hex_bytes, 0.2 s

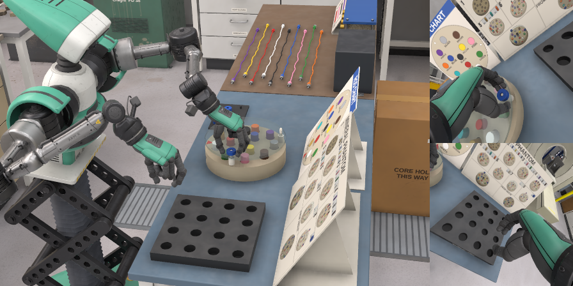R -166 858 1257, 0 100 -1, 98 0 -19, 31, tips 15 24 124, 23 70 125, 6 70 125, -10 40 66, -22 39 59. L -3 945 1520, -1 100 -1, -97 -1 22, 32, tips 15 -23 125, 24 -70 126, 7 -70 126, -10 -40 64, -21 -38 57. Base. Camera 1039, -3 52 86, 100 5 0

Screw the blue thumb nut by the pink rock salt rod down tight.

800800800800800800AF78008008008008008008008008008008008008008008007FB8078017F47FB2B5C438027B57FF80184780080385880280480381C8007F5814800800800
